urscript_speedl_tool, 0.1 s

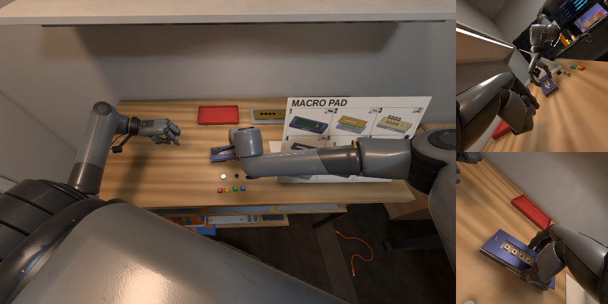R 27 560 389, 0 100 2, -9 -2 100, 47, tips 17 14 124, 26 78 125, 6 78 125, -14 43 56. L -195 532 406, 53 85 6, -84 53 -9, 0, tips 23 -44 81, 23 -47 124, 6 -44 75, -13 -41 67. Head 22 56. Camera 598, 0 83 56, 100 0 0

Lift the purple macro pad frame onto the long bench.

speedl(in_tool([-0.003, 0.000, -0.010, 0.00, 0.00, 0.00]), a=5) # right
rq_move(169) # right
set_thumb([0.000, 0.000, 0.000]) # right
set_index([0.000, 0.000, 0.000]) # right
set_middle([0.000, 0.000, 0.000]) # right
set_ring([0.000, 0.000, 0.000]) # right
speedl(in_tool([0.000, 0.000, 0.000, 0.00, 0.00, 0.00]), a=5) # left
rq_move(255) # left
set_thumb([0.000, 0.000, 0.000]) # left
set_index([0.000, 0.000, 0.000]) # left
set_middle([0.000, 0.000, 0.000]) # left
set_ring([0.000, 0.000, 0.000]) # left
set_head([0.00, 0.00])
